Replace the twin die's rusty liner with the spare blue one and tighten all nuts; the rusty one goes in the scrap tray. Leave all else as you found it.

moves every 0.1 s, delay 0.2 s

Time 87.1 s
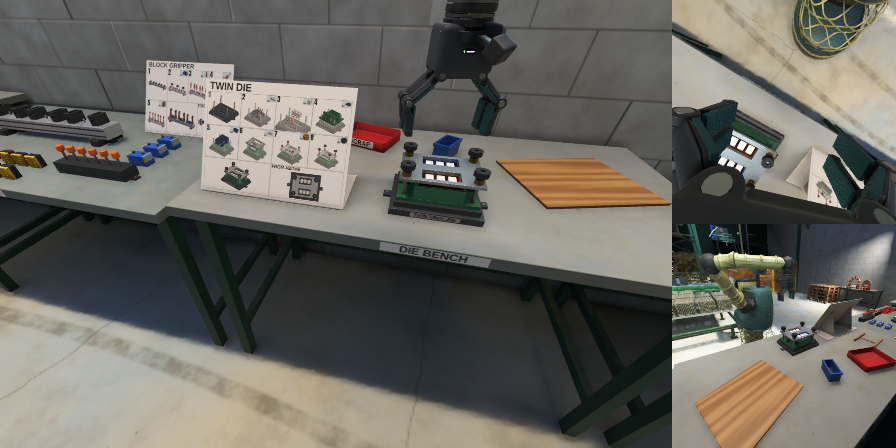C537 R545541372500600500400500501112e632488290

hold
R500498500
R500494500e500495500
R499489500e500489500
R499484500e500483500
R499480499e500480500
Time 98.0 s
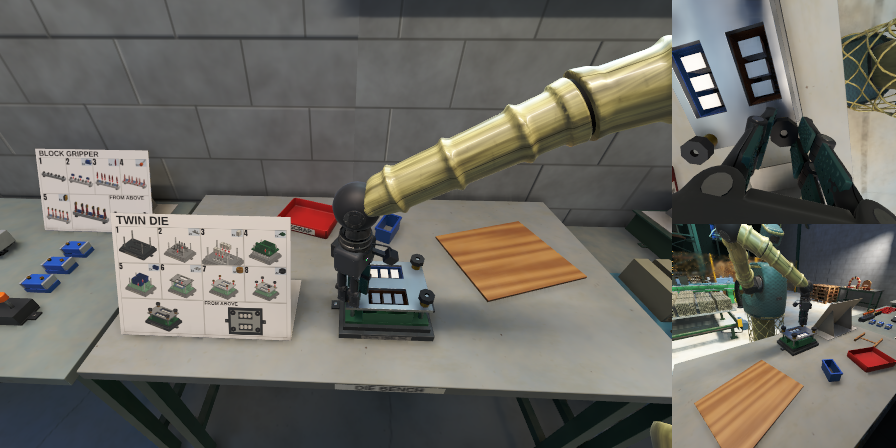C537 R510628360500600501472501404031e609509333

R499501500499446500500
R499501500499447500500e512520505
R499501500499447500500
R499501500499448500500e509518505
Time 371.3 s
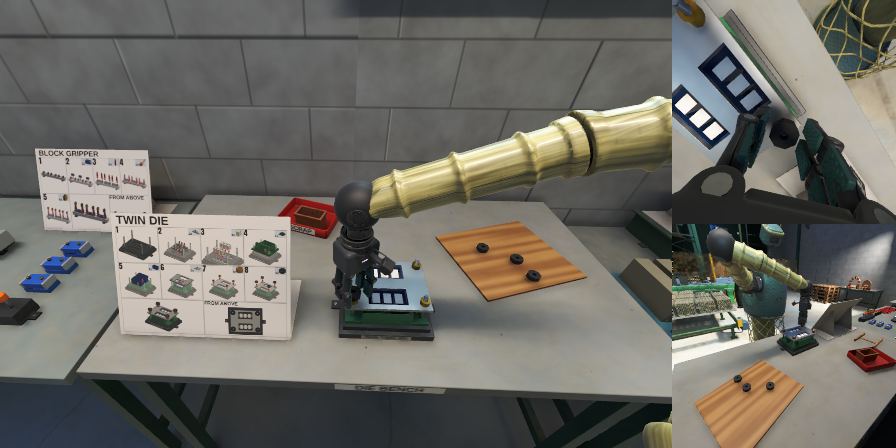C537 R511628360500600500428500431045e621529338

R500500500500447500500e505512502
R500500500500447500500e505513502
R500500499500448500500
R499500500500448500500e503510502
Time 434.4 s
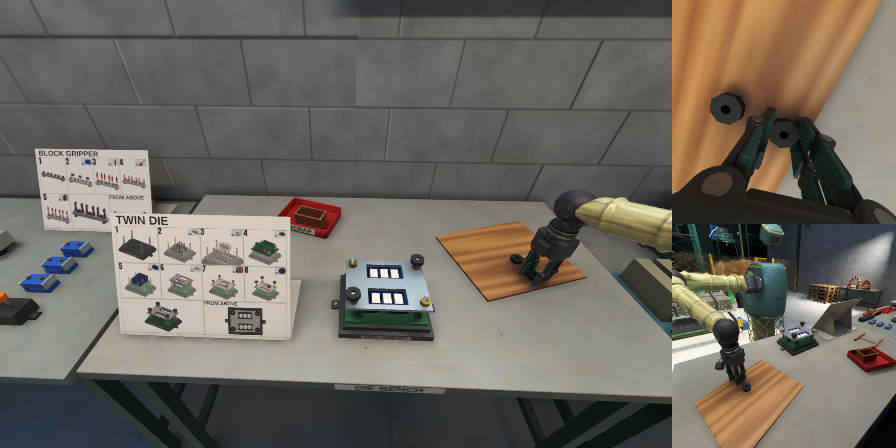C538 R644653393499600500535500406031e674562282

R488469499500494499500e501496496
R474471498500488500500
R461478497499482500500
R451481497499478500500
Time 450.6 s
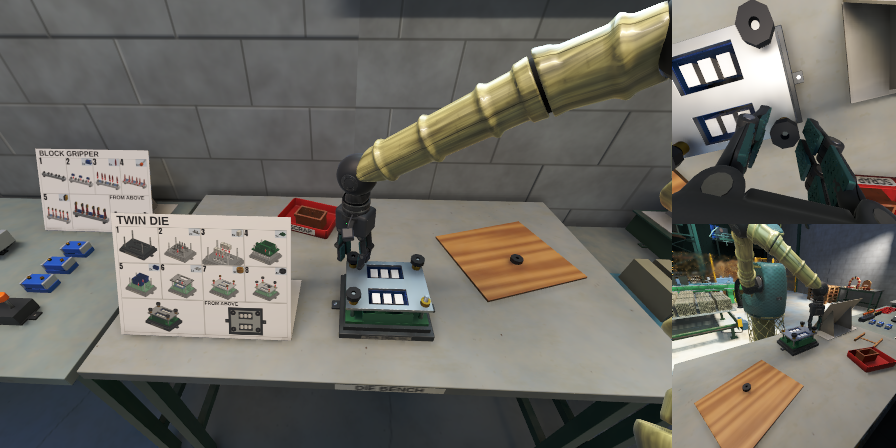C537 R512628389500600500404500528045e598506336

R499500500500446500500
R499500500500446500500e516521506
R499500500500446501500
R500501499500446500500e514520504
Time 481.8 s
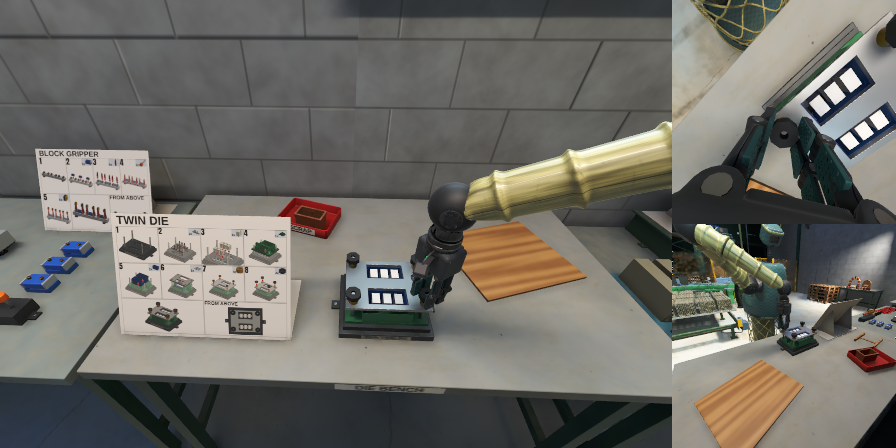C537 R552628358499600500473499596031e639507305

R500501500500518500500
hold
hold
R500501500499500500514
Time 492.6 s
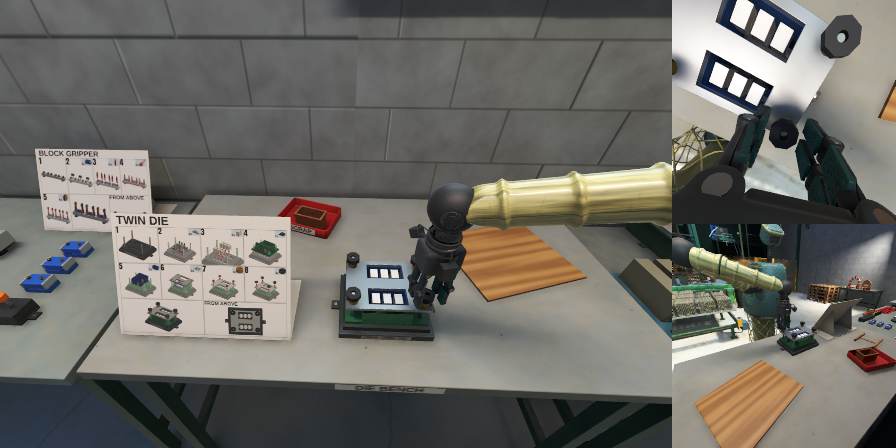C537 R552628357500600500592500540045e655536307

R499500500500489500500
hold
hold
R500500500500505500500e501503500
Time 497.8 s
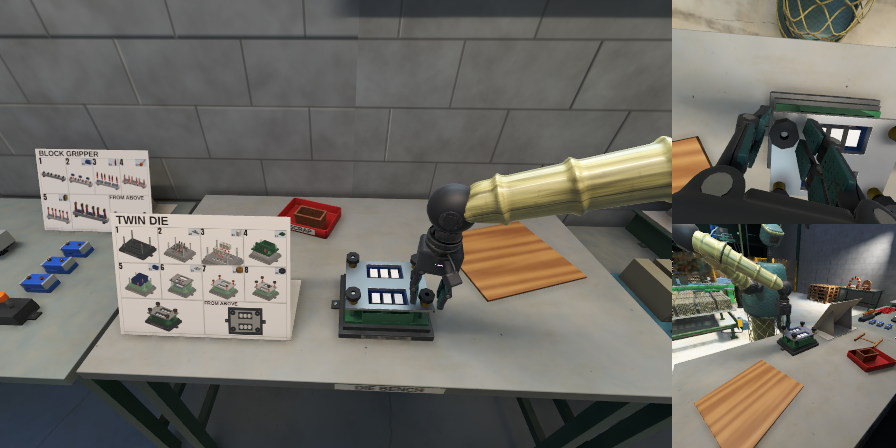C537 R552629357500600500400500509045e647519306

R500500500500448500500
R500500500500449500500e506510500
R499500500500448500500e506512501
R499500500500448500500
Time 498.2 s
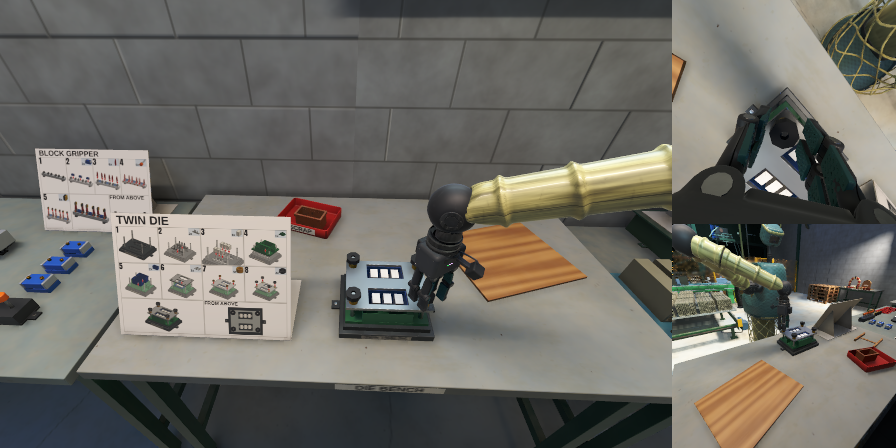C537 R552629357500600500423500436045e649524306

R499500500500448500500e504509501
R499500500500448500500
R500500500500448500500e504510501
R500499500500448500500
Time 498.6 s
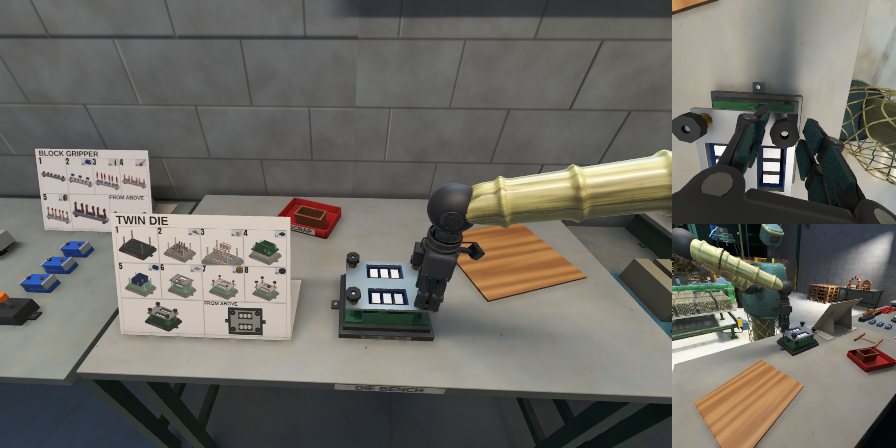C537 R552629357500600500490500401045e651528307

R500500499500448500500e504509500
R499500500500448500500
R499500500500449500500e503509501
R499500500500449500500
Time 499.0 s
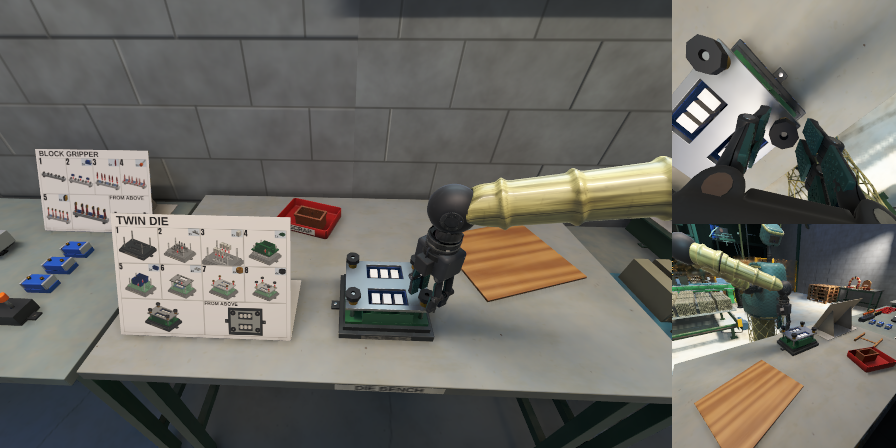C537 R552629357500600500570500428045e653531307

R500500499500448500500e503508500
R500500500500448500500
R500500500500448500500e503508500
R499500500500449500500
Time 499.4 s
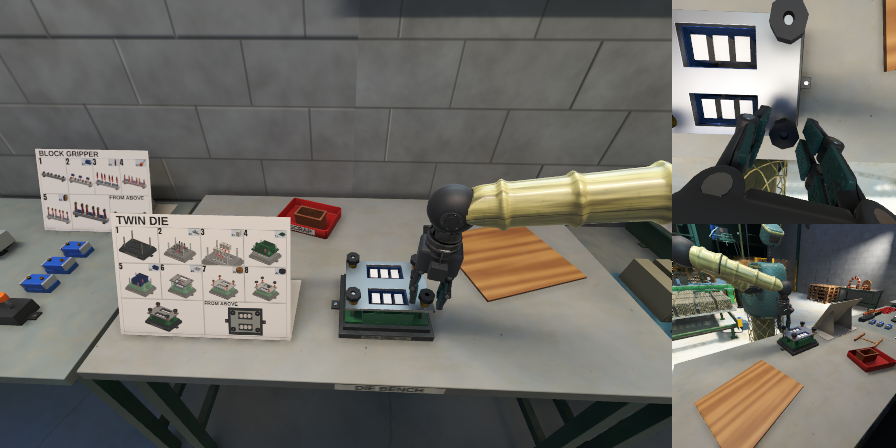C537 R552629357500600500599500488045e654534307

R499500500500458500500
R499499500500471500475e502505500
R499499500500485500500
R500500500
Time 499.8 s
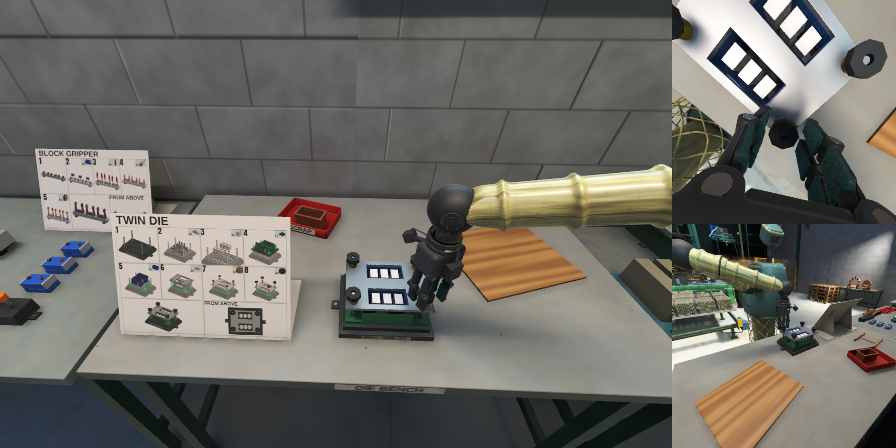C537 R552629358500600500585500552044e655536307

R500500500500499500500
R500500500500501500500
R500500500500516500500
R500500500500536500500
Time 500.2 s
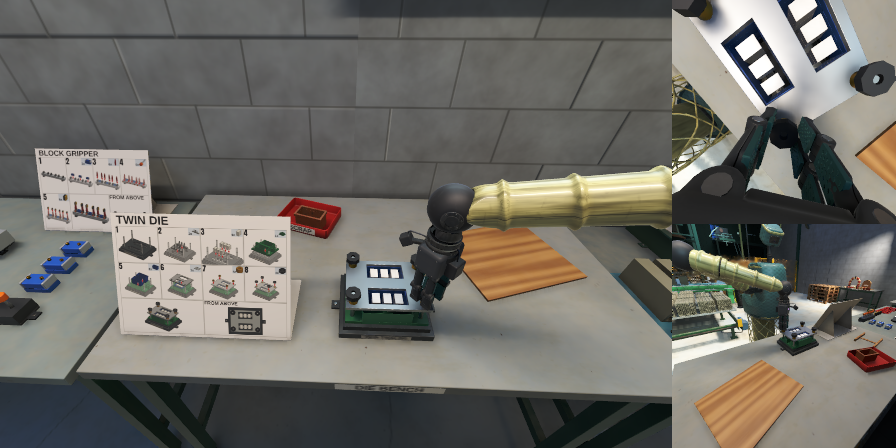C537 R552628358500600500581500559031e655537307

R500500500500548500500e498495500
R500500500500551500500
R500500499500551500500e498495500
R500500499500551500500
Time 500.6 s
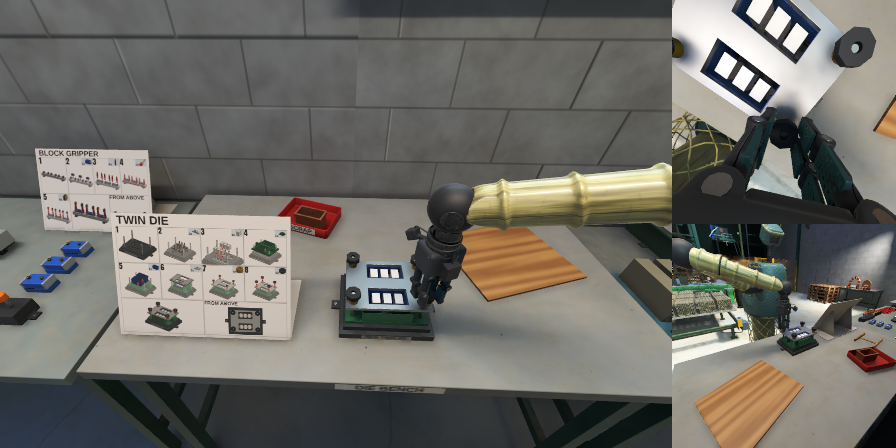C537 R552629358500600500600500500031e654534307

R500500499500552500500e496494500
R499500500500552500500
R499500500500551500500e497494500
R499500500500551500500
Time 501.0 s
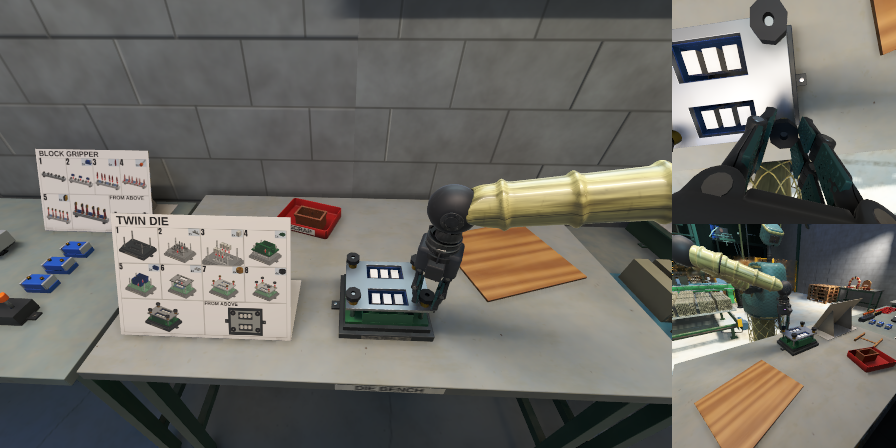C537 R552629358500600500578500438031e653531307

R499500500500552500500e497494500
R499500500500552500500
R499500500500551500500e496492500
R499500500500551500500
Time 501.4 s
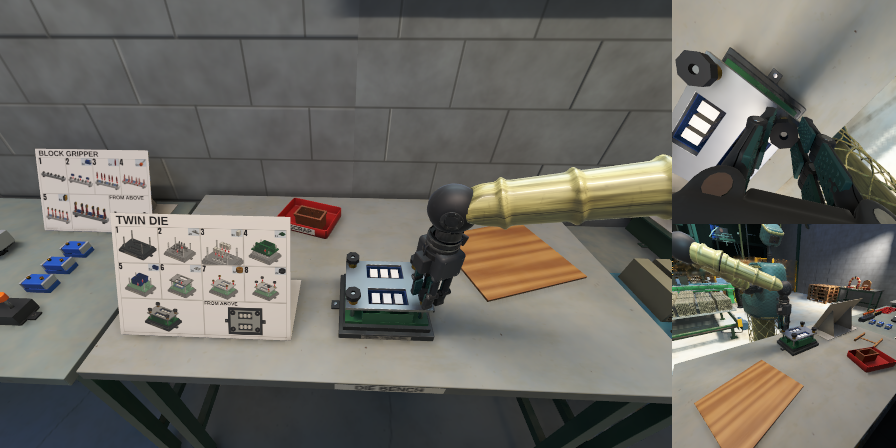C537 R552629357500600500503500400031e651528307

R499500500500552500500e496492500
R499500500500552500500
R499500500500551500500e495492500
R499500501500551499500e495493501
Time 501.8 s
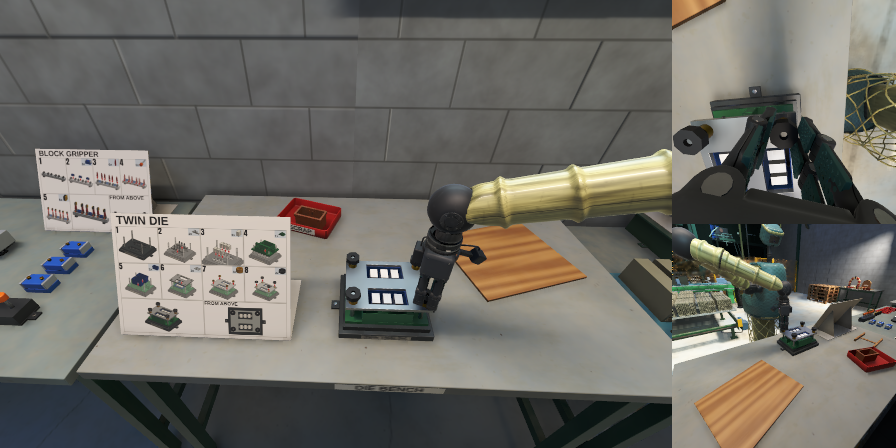C537 R552629357500600500440500420031e650524307

R499500501500552499500
R500500501500552500500e493487499
R500500501501551500500e494489499
R500500501501551499500e494490500
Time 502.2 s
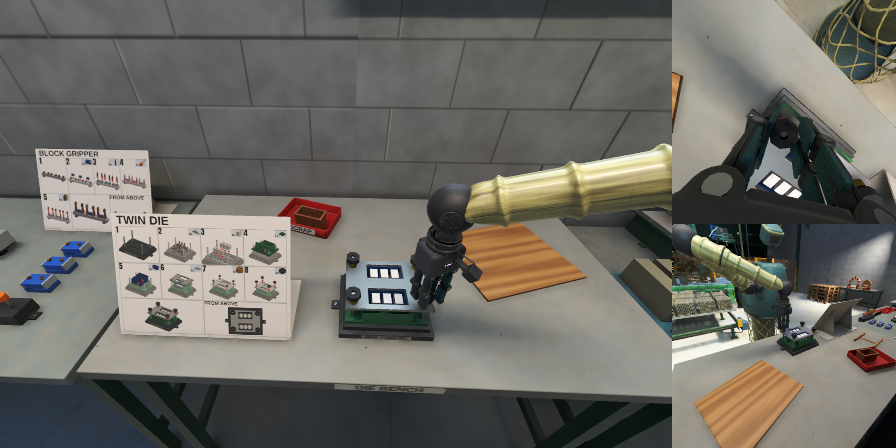C537 R551629357500600500401500484031e647520307

R500500501500552499500
R500500501500552499500e492486499
R500500501500552499500
R500500501500553499500e489485500
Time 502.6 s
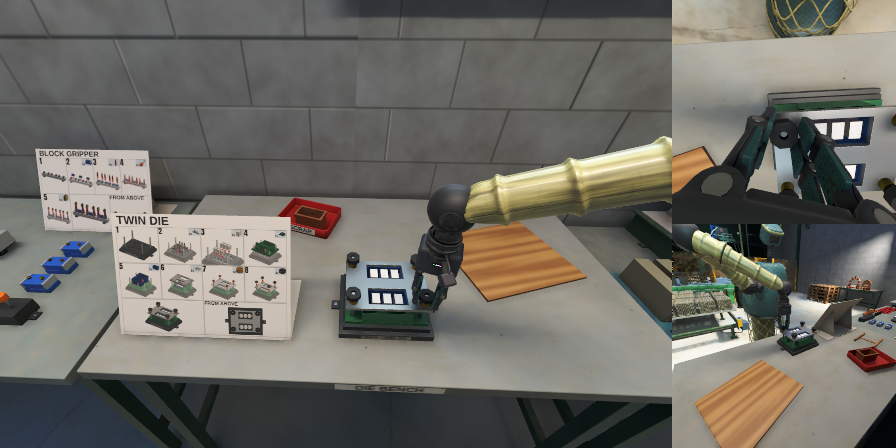C537 R552629357499600500423500564031e645515306

R500500500500554499500
R501500500500554499500e488483499
R501500500500545499500
R501500500500525499500
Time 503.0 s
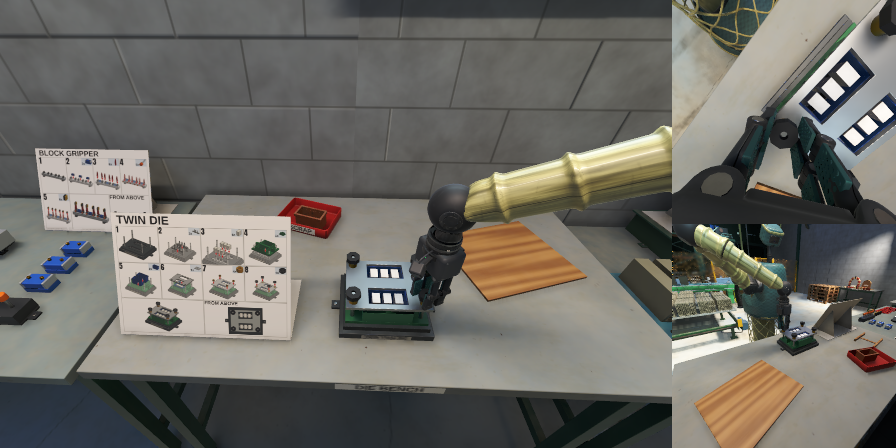C537 R551629357499600500493500600031e640508306

hold
hold
R501500500500500499514
hold
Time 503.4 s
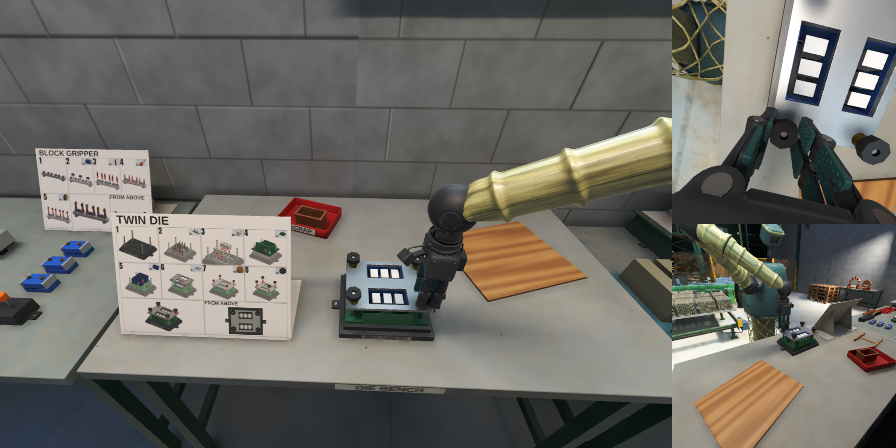C537 R551629357499600500515500599031e638506306

hold
hold
R499500500500498500500e503504501
R499500500500482500500e507510501
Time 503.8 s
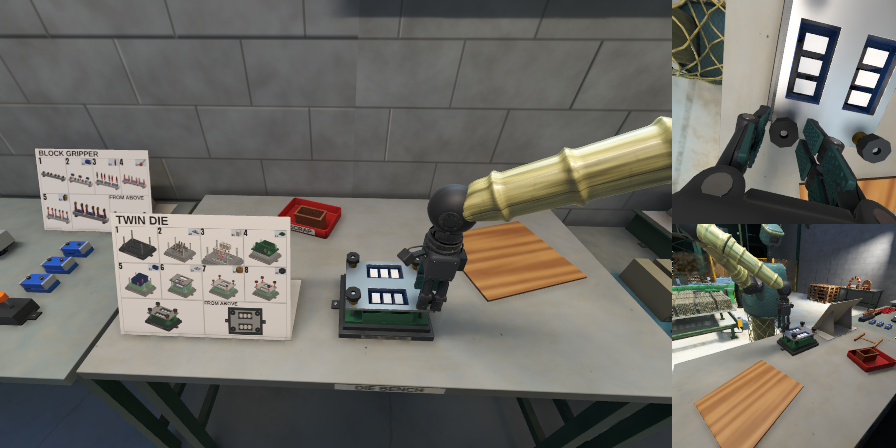C537 R552629357500600500515500599045e638505306

R500500500500461500500
R500500500500450500500e511516502
R499500500499447500500
R499500500499447500500e510516502
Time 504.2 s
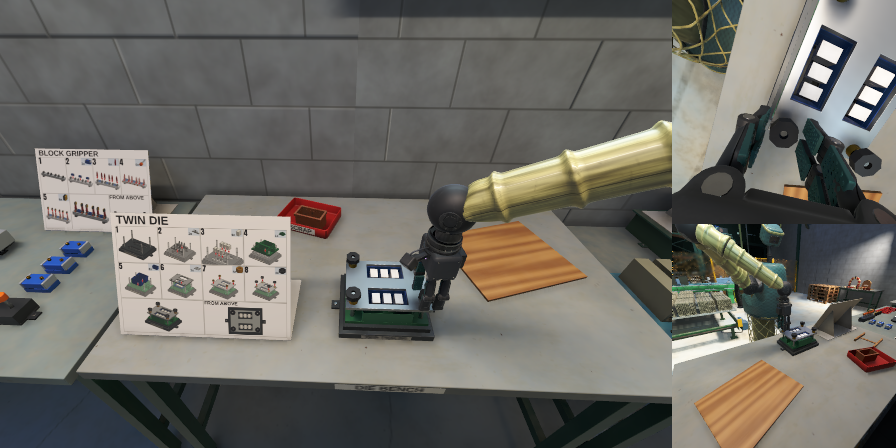C537 R552629358500600500468500595045e641510306

R499500500500447500500
R500500499500448500500e510515500
R499499500500448500500
R499500500500448500500e508513501
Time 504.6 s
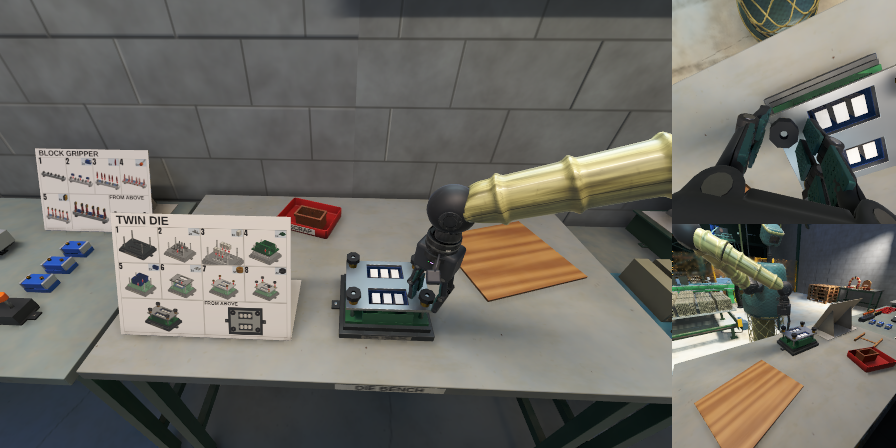C537 R552629357500600500410500544045e645517306

R499500500500447500500
R500501499500447500500e506512501
R500500500500448500500
R500500500500448500500e507512500
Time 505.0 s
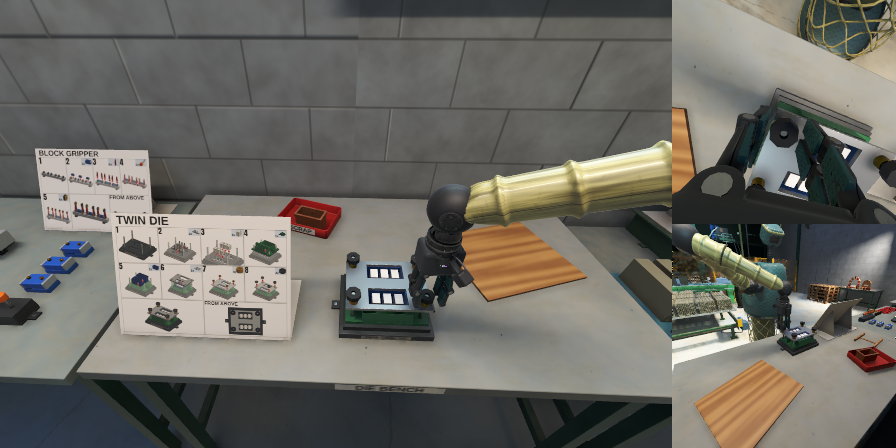C537 R552629357500600500405500467045e648522307

R499499500500447500500
R499500500500447500500e505511501
R499500500500447500500
R500500500500448500500e505510500
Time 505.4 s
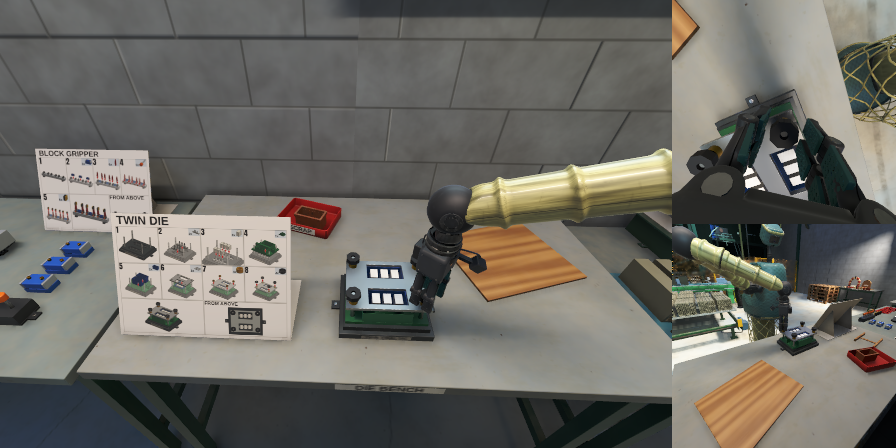C537 R552629358500600500456500410045e650526307

R500499500500448500500
R500500500500447500500e504509500
R499500499500447500500
R499500499500448500500e504509500
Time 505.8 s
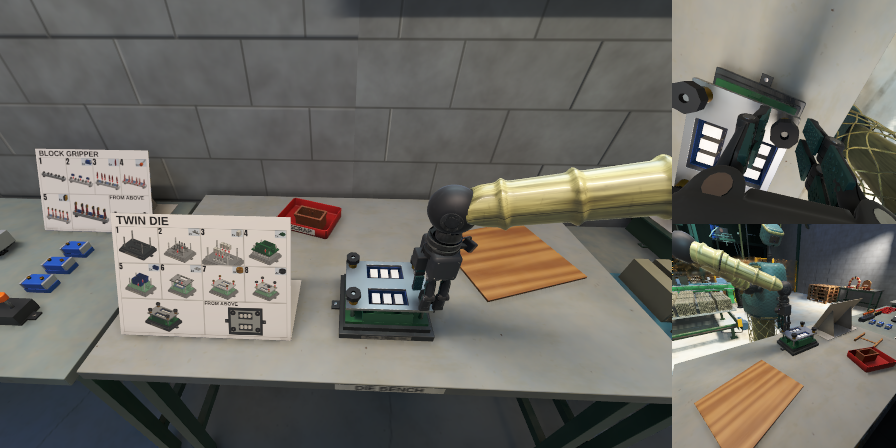C537 R552629358500600500533500405045e652530307

R499499500500448500500
R500500500500447500500e503509501
R500500500500447500500
R500500500500447500500e503508500
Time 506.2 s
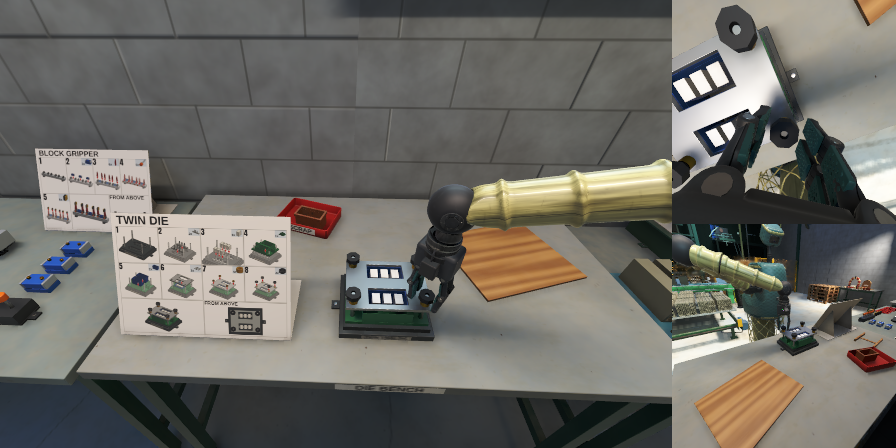C537 R552629357500600500585500447045e654533307

R499500500500447500500
R499500500500448500500e502508501
R499500500500455500500
R500500500500468500500
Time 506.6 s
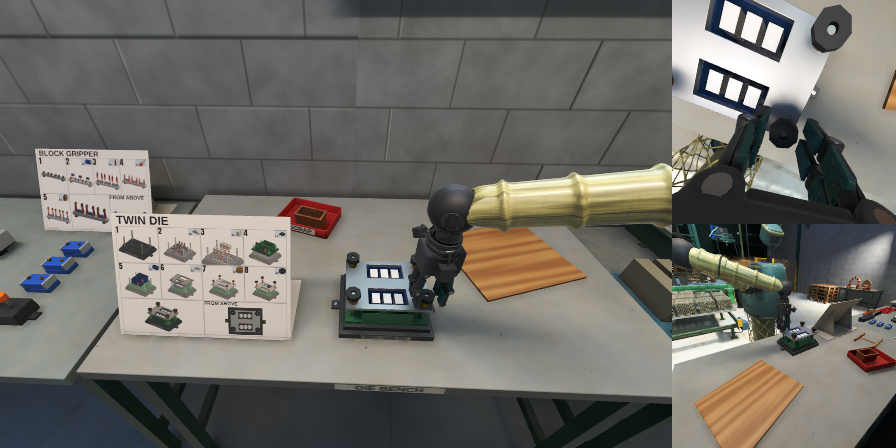C537 R552629357500600500597500523045e655536307

R500499500500482500475
hold
R499500500500499500500
hold
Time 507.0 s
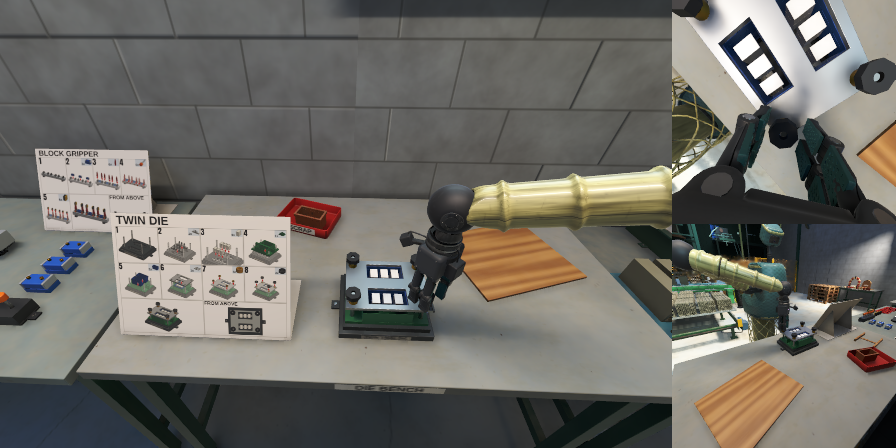C537 R552629357500600500580500561033e655536307

hold
hold
R500500500500512500500e501502500
R500500500500532500500
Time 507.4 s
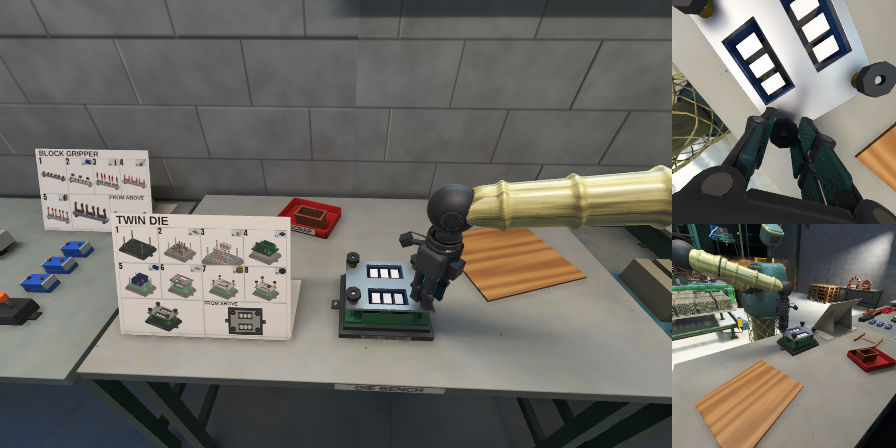C537 R552629357500600500581500559031e655536307

R500500500500546500500e498496500
R500500500500551500500
R500500500500552500500e498495499
R500500500500552500500
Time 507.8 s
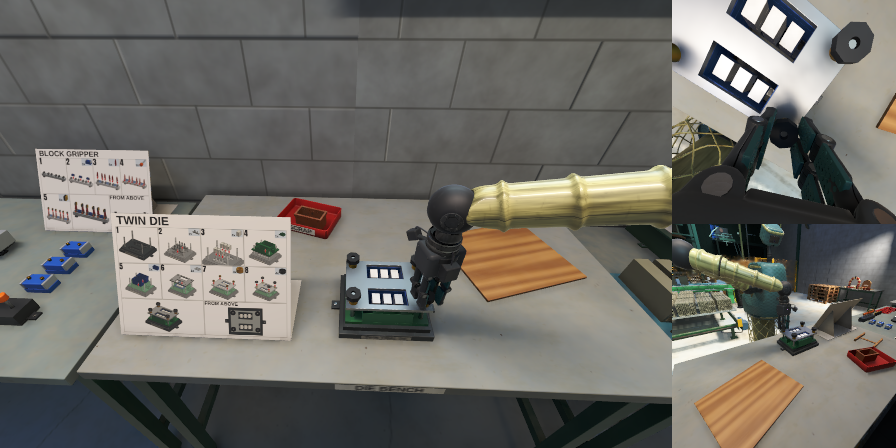C537 R552629357500600500600500506031e654535307

R500500500500552500500e497494500
R499500500500552500500
R499500500500552500500e497494500
R500500500500552500500
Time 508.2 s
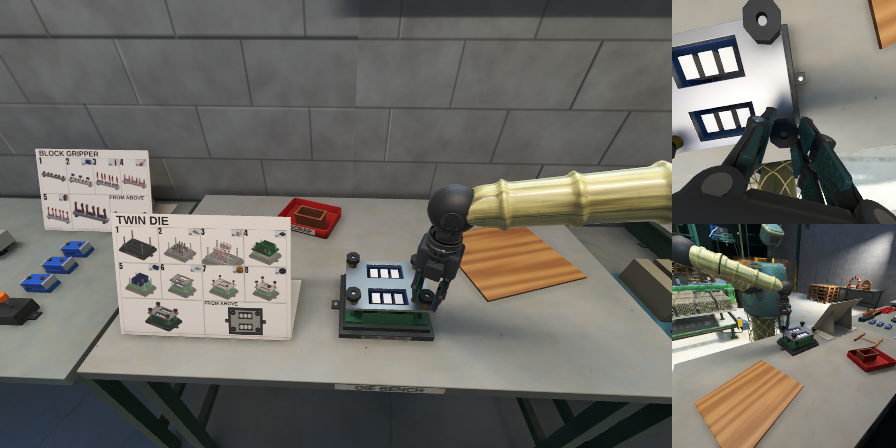C537 R551629357500600500568500427031e653532307

R500500500500552500500e496494500
R500500500500552499500
R500500500500551500500e496493500
R500500500500551500500
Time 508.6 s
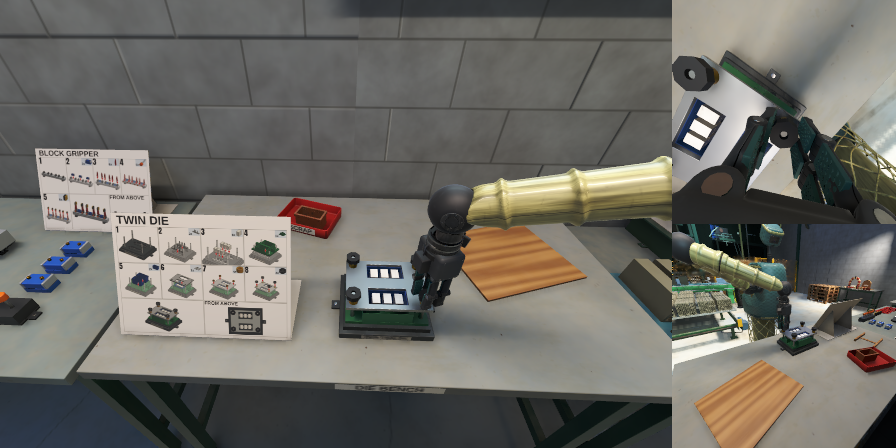C537 R552629357500600500508500400031e652529307

R500500500500552499500e495492501
R500500500500552499500
R500500500500552500500e495491500
R500500500500552500500e495491500
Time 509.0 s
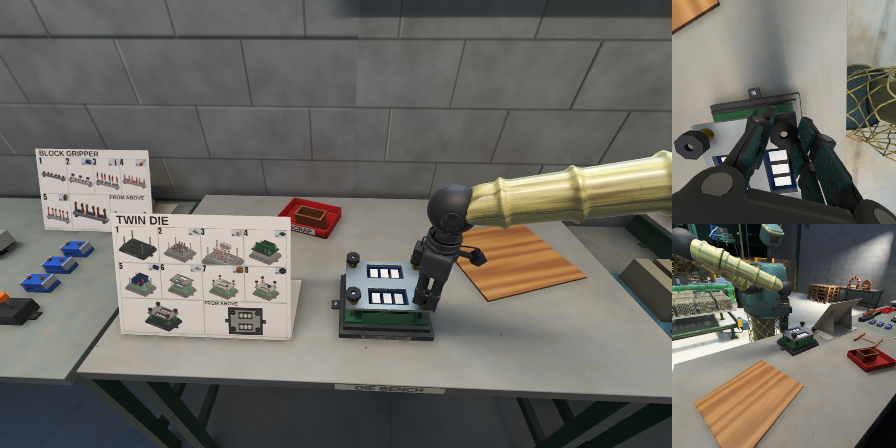C537 R552629357500600500429500429031e650525307

R500500500500552500500e494491500
R500500500500553500500e494489499
R500500500500554500500e493489500
R500500500500554500500e492489500
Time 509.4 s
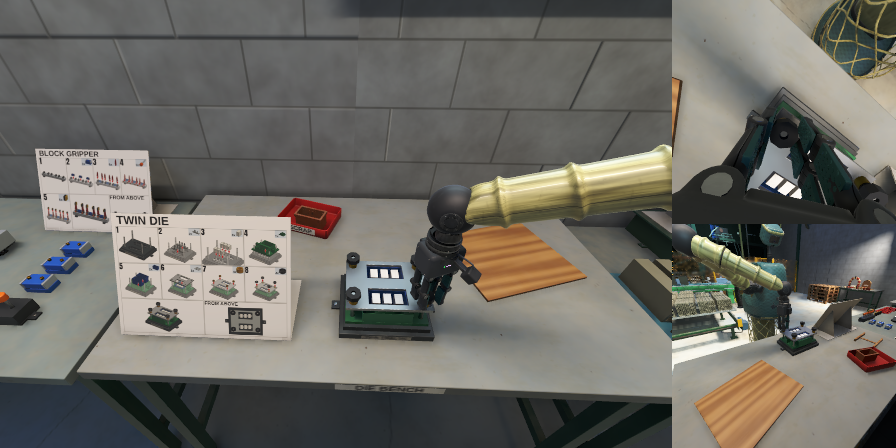C537 R552629357500600500400500498031e648521307

R500500500500547500500
R500500500500537499500e494492500
R500500500500525499500
hold
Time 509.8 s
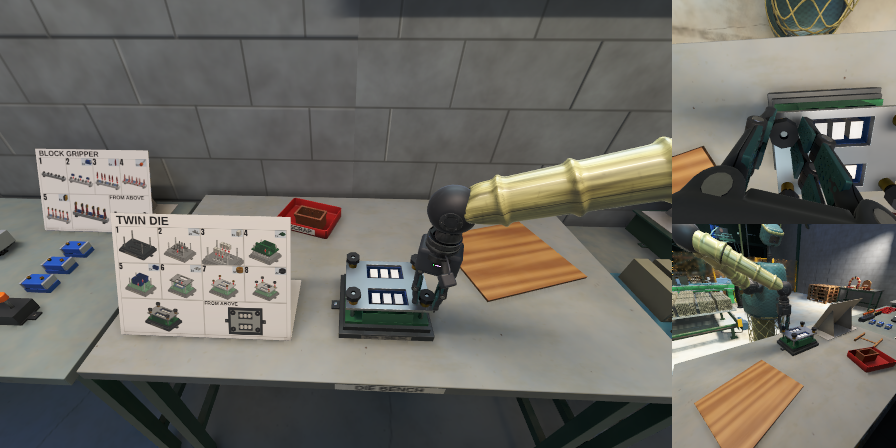C537 R552629357500600500415500553031e646517306

R500500500500506500500
hold
hold
R500500500500504500517
hold
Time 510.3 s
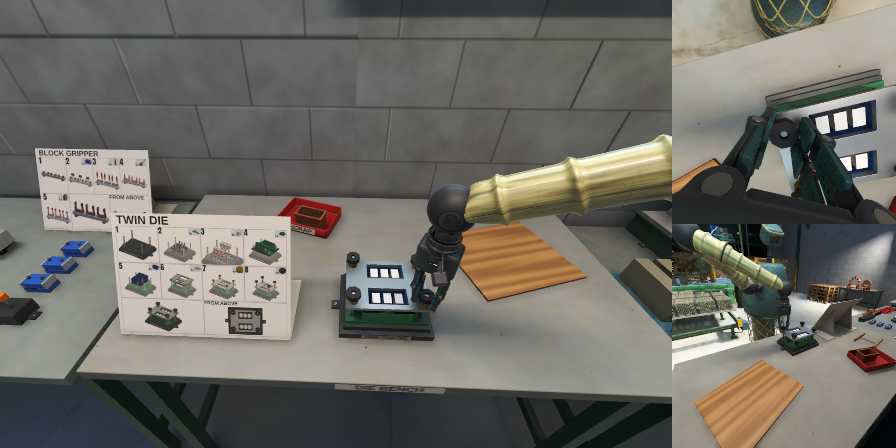C537 R552629357500600500417500556031e645516306

hold
hold
R499496500
R499489500
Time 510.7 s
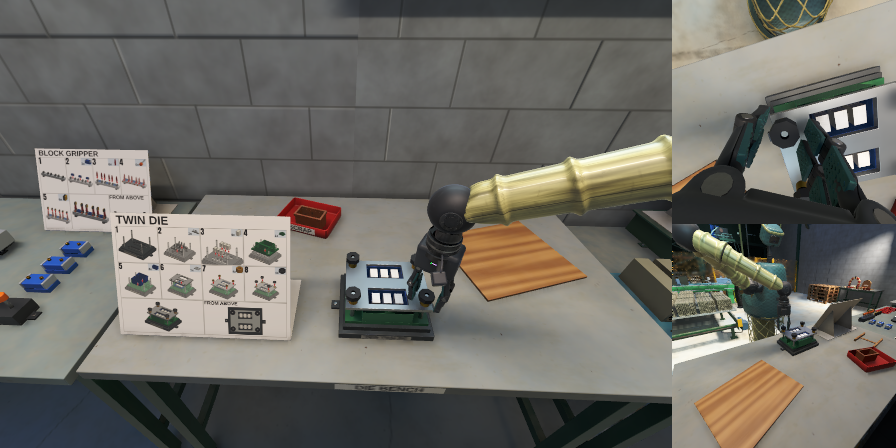C537 R552629357500600500419500559048e645516306

R498482500500497500500
R495477500500491500500
R489481500500480500500e497497501
R481490501500467500500e493502512
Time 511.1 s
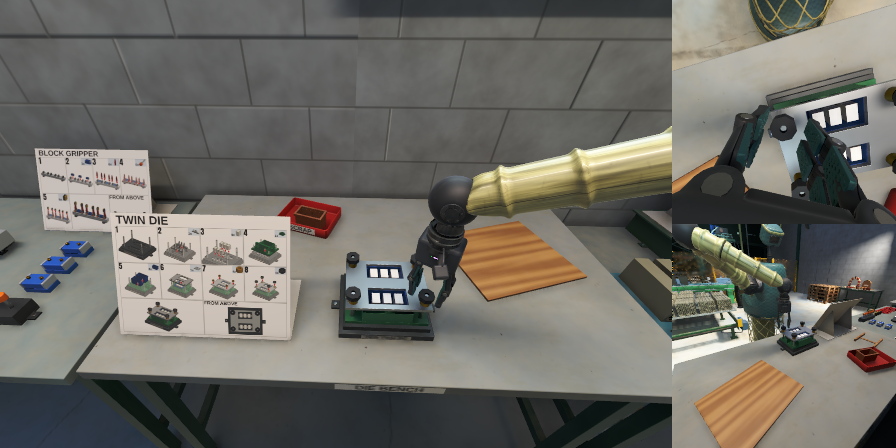C537 R551622357500600500416500554048e645513304

R476498501500456499500e488505520
R473501501500450500500e485506522
R471501501499447500500e484507523
R471500501500446500500e484507523
